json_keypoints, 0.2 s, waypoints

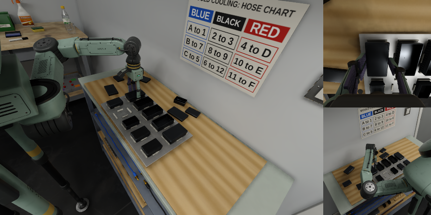R 613 132 911, 0 0 -100, 0 -100 0, 57. Base. Camera 280 -469 1392, 51 57 -65, 78 -62 7
{"arm": {"points": [612.4, 132.4, 1030.5, 612.9, 171.0, 910.5, 612.7, 94.0, 910.5]}, "base": [0.0, 0.0, 0.000]}

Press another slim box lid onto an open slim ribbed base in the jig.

{"arm": {"points": [612.7, 132.2, 1028.4, 612.9, 166.5, 908.5, 612.7, 98.5, 908.3]}, "base": [-0.1, 0.2, 0.000]}
